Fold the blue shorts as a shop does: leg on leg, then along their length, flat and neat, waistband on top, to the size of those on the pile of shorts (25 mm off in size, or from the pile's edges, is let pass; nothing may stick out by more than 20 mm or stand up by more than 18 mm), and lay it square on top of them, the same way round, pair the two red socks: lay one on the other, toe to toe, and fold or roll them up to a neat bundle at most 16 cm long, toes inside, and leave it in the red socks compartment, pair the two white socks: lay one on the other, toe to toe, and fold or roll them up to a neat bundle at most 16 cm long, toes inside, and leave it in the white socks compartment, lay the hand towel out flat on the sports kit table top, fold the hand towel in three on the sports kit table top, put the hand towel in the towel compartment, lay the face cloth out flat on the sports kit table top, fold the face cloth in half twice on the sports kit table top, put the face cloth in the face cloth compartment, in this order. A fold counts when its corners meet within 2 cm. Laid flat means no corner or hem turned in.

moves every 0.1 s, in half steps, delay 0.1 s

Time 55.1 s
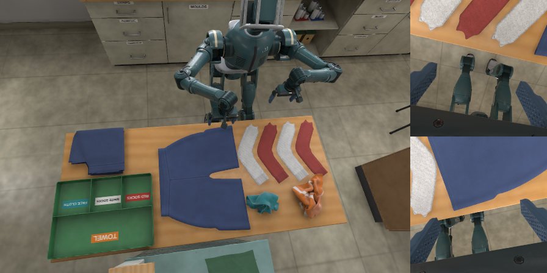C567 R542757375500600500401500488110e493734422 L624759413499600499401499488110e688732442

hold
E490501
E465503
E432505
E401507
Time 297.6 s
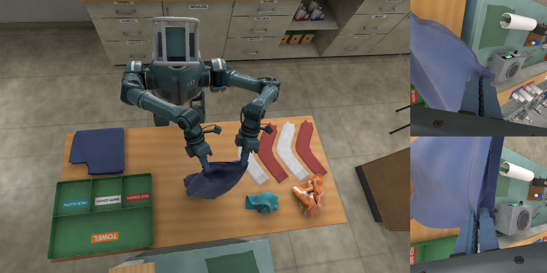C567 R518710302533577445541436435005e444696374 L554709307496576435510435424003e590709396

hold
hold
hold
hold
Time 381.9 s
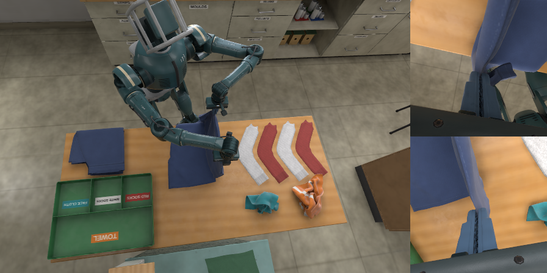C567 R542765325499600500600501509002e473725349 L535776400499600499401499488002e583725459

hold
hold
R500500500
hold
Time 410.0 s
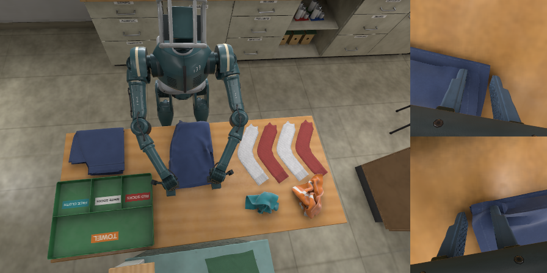C567 R480829304499600506488494599032e443756364 L538828314500600506512506401032e564754379

R500508500 L500508500
R500510500 L500510500
R500510500 L500510502
R500508500 L500510502
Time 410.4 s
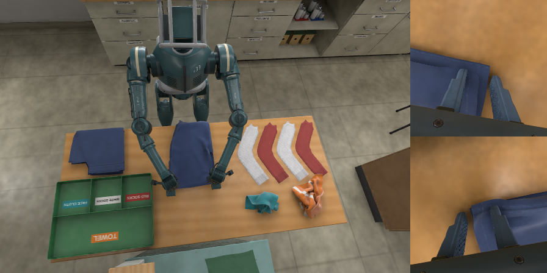C567 R480830304499600506488494599032e444756365 L538829314500600506512506401032e563754379

R500508500
L500512502
R500508502
hold
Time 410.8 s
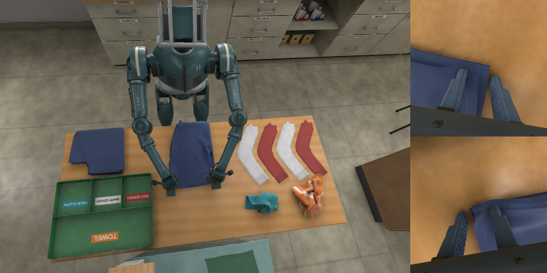C567 R480830304499600506488494599032e444757365 L538829314500600506512506401032e563755379

R500508500
hold
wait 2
R500510500 L500510502
hold
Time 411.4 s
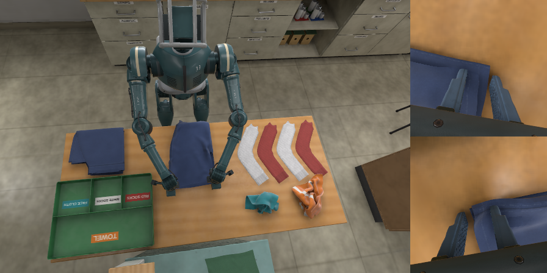C567 R480830304499600506488494599032e444757365 L538829314500600506512506401032e563755379

hold
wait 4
R500510504500500500468 L500512502500500500490
R499510510 L500512506500500500490
R499510514 L499510510500500500490
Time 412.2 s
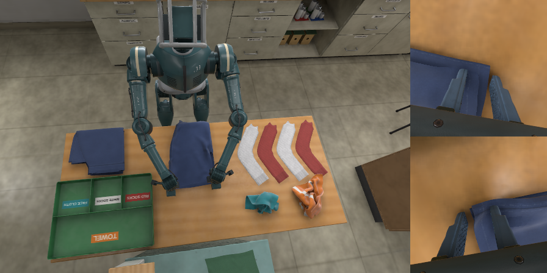C567 R480830305499600506488494599029e444757365 L538829314500600506512506401031e563755379

R497510514 L499512510500500498490
R497512514 L499510510500500498490
R495514512502500500500 L501510508502500500490
R496514504 L502512502502500500500
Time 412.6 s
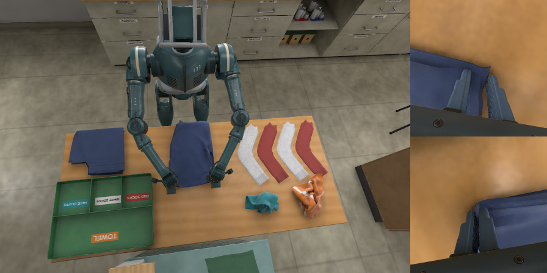C567 R480829307500600506488494599004e438757364 L538829316500600505512505401022e566754380

R496514504 L502512502502500500490
L502512500500500498493
L502512500500500498495
hold
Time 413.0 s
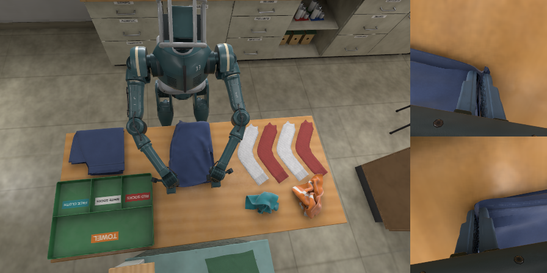C567 R480829307500600505488495599004e438757364 L537829316500600506512506401008e566754380

hold
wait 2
R494502504500500500500 L504502502498500500500
R494492506498500500500 L502492504496500500500
R496480506 L502482504494498498500
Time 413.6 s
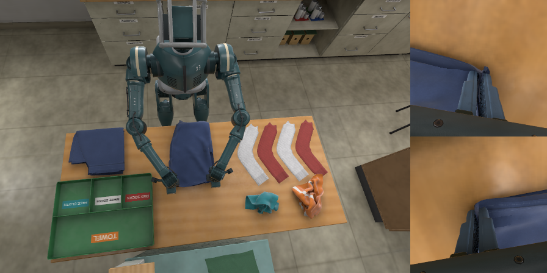C567 R480829308500600505488495599004e436757364 L537829316500600505512505401006e567754380

R496472504496500500500 L502474504494498498500
R498470502494500500500 L502472504494500500500
R498472502 L502476504496500500500
R500482502 L502484502
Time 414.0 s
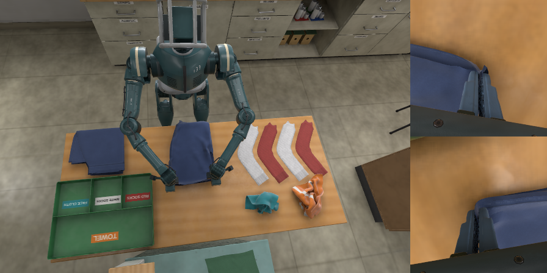C567 R479824308500600502487498599004e430755364 L538824317501600501512501401004e573751381

hold
L500500500500500500500
R500500500498500500500
hold
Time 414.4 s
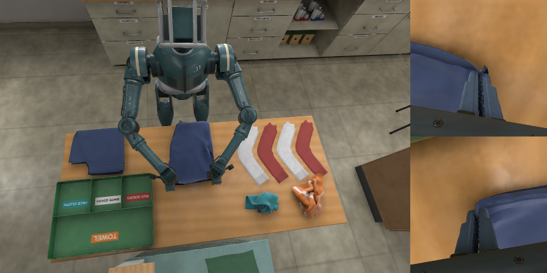C567 R479822309500600502488498599004e429754363 L538822317501600500512500401004e574750381

hold
hold
hold
hold
R499490508 L500490506
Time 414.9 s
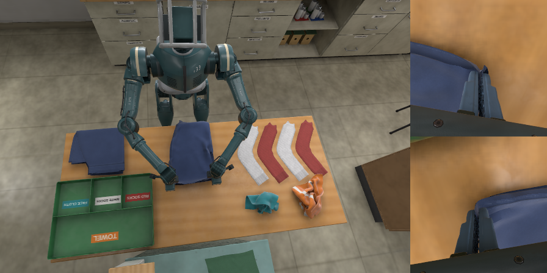C567 R479822309500600501488499599004e428754363 L538822317501600500512500401004e574750381

R499478516 L499476514
R498464522 L500462522498502500500
R498458528 L498456526
R494456530 L498454528
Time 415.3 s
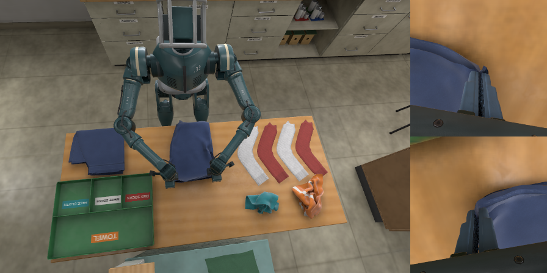C567 R479816312500600500488500599004e425752363 L537816321501600499512499401004e578748382

R493458534500500500500 L496454528
R494458532 L494456528
R496458532 L494458530
R495458534 L496458532
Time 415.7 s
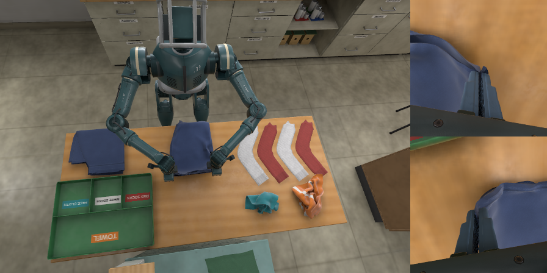C567 R478807319501600500488500599004e417749364 L536807327500600499511499401004e584743384

R493458534 L497460532
R493458536 L499460534
R493460538 L497464536
R493462540 L497466538
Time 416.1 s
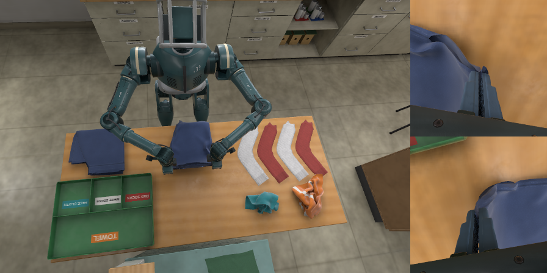C567 R477798326501600500487500599004e411745365 L536798334500600499512499401004e589739387

R495464540 L497468538
R497468538 L495470536
R497472536 L496474530
R498480530 L496482526
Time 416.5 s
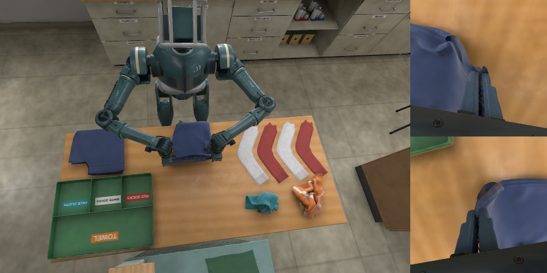C567 R476791335501600500487500599004e407742366 L535792342500600499512499401004e593736389

R498488522 L496488522
R501494512 L499494514
hold
hold
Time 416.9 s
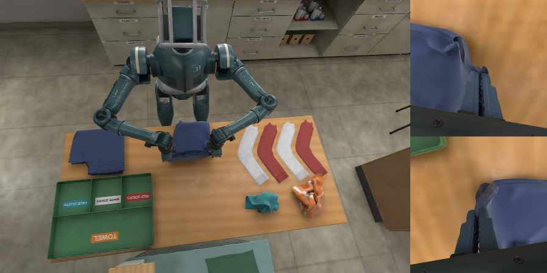C567 R475788339500600500488500599004e405741367 L534789345500600499512499401004e595734391

R500500500
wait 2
B498500500
B489500499
B475500499
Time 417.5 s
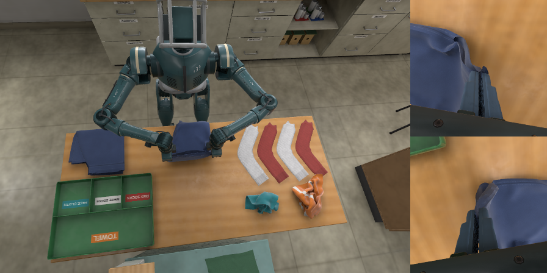C567 R476788339500600500487500599004e405741367 L534790345500600499512499401004e595734391

B459500499
B449500498
B447500498
B453500498
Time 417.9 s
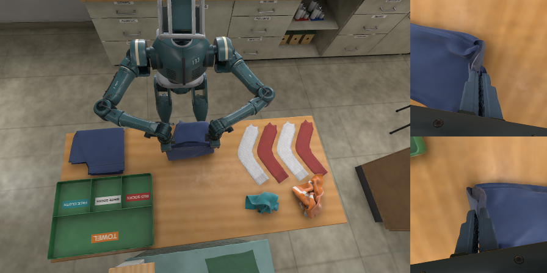C567 R473788354500600500488500599004e403741382 L532790360500600500511499401004e593734405

B466500499
B483500499
hold
hold
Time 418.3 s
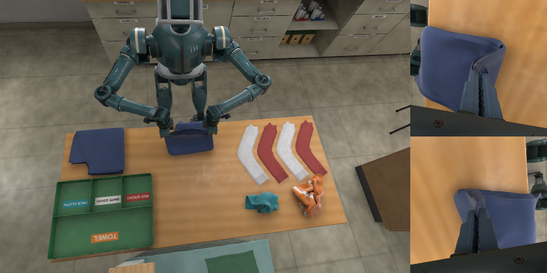C567 R471788370501600500488500599004e401741398 L530789376501600499511499401004e591734420

hold
hold
hold
hold
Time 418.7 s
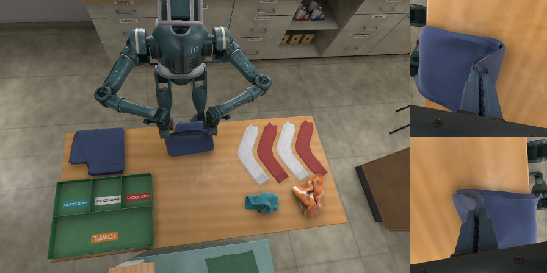C567 R471788368500600500488500599004e401741397 L530789375501600499511499401004e591734419

hold
hold
hold
hold
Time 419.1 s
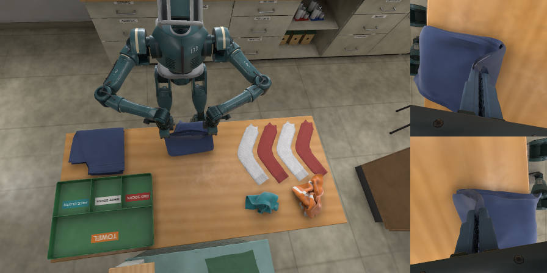C567 R471788369500600500488500599004e401741397 L530790375501600499511499401004e591734419

hold
hold
hold
hold
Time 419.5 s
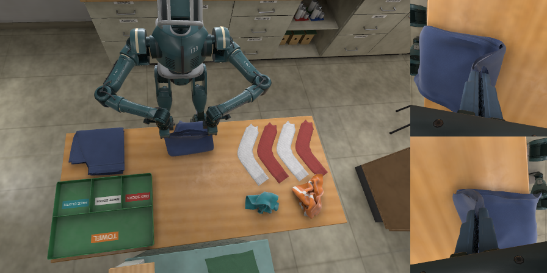C567 R471788369500600500488500599004e401741397 L530790375501600499511499401004e591734420

hold
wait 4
R501506510498500500500 L499504508498500500500
R501512520494500500500 L499512518494500500500
R500518528490500499500 L498520526492498499500
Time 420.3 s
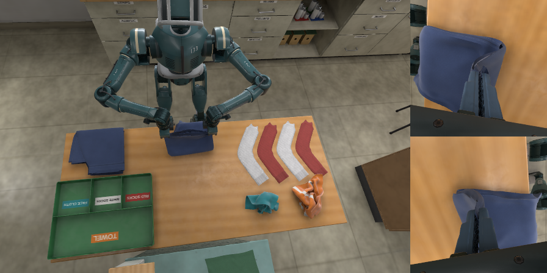C567 R471789369501600500488500599004e401741397 L530790375501600499511499401004e591735420

R498524530490500499500 L498524530490498499500
R498528530490500499500 L500526532490500499500
R498530530488500497500 L498526530490500499500
R498530530488500497500 L498526528488498499500
